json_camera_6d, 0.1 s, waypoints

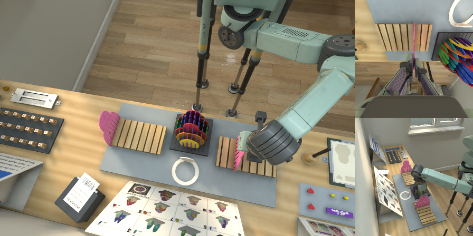R 218 85 656, 11 15 98, -98 -17 13, 3. Camera 1650, -6 -38 -92
{"arm": {"position": [0.218, 0.085, 0.656], "rotation": [-0.185, 0.975, -0.125, -0.977, -0.168, 0.133], "gripper": 0.003}}

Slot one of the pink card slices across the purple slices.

{"arm": {"position": [0.218, 0.083, 0.652], "rotation": [-0.175, 0.977, -0.122, -0.979, -0.159, 0.125], "gripper": 0.000}}
